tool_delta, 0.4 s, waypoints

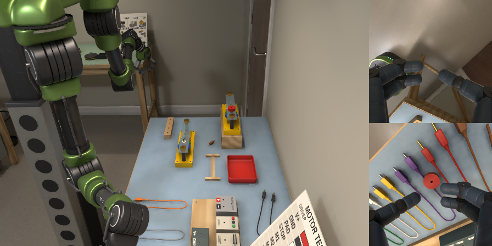R -200 795 475, 1 100 -1, 58 0 81, 27, tips 0 -23 130, 12 22 131, -12 22 131. L -267 710 1789, 0 100 0, 89 0 46, 22, tips 0 20 130, 12 -19 130, -12 -19 131. Base. Camera 851, -3 51 86, 100 5 0

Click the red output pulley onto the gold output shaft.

R500500503500500500508t500493506i500506506m500506506 L500500501500500500501t500500500i500500500m500500500 B500500500
